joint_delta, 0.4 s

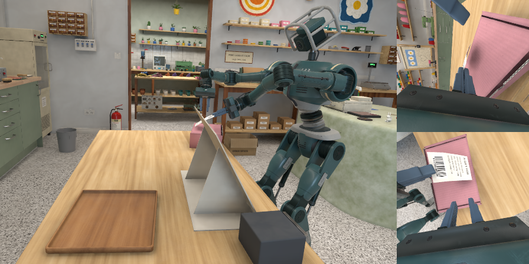R joints 76 57 -71 94 93 -75 -26, 527 -248 963, 20 36 -91, 87 -49 0, 27. L joints 96 -8 -118 94 25 -75 19, 519 -134 953, 89 -20 -41, -37 20 -91, 0. Torso joints 385. Base. Camera 1263 1221 1244, -42 -87 -24, -91 42 5

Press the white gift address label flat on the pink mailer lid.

R505414483450467513533500 L463493470495462491530499
